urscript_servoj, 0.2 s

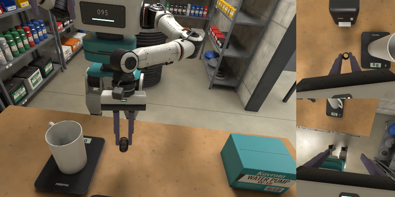R joints 134 37 -85 107 -45 107 -101, 303 -136 403, 0 0 -100, 0 -100 0, 128. L joints 84 30 -82 76 -109 85 -124, 620 188 118, 27 5 -96, 17 -99 0, 28. Torso joints 380. Camera 995 263 589, -79 -2 -61, -9 99 8
servoj([2.3460, 0.6430, -1.4805, 1.8642, -0.7845, 1.8730, -1.7636]) # right
rq_move(0) # right
servoj([1.4727, 0.5180, -1.4374, 1.3332, -1.9079, 1.4783, -2.1624]) # left
rq_move(198) # left
set_torso([0.380])

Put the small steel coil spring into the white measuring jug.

servoj([2.3460, 0.6445, -1.4803, 1.8653, -0.7843, 1.8728, -1.7636]) # right
servoj([1.5083, 0.4845, -1.4250, 1.3094, -1.8834, 1.5059, -2.2030]) # left
rq_move(218) # left
